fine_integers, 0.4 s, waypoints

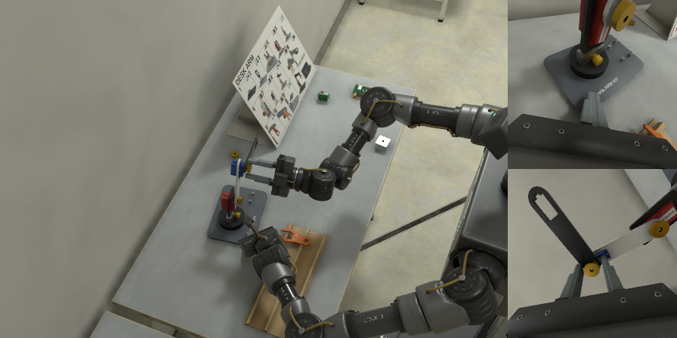R 715 33 235, 98 18 5, -6 55 -83, 34. L 685 122 25, 58 -46 -67, -62 -78 0, 0. Base. Camera 178 1030 1657, 29 -55 -78, -90 -43 -3
71499,3343,23498,-8529,13008,-6367,3416,68510,12178,2534,24984,-8742,11115,0,0,0,0

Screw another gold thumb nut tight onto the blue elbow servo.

71880,3459,23091,-12971,10228,-11265,16,68296,12411,-228,25373,-8905,10465,94,0,-1,3
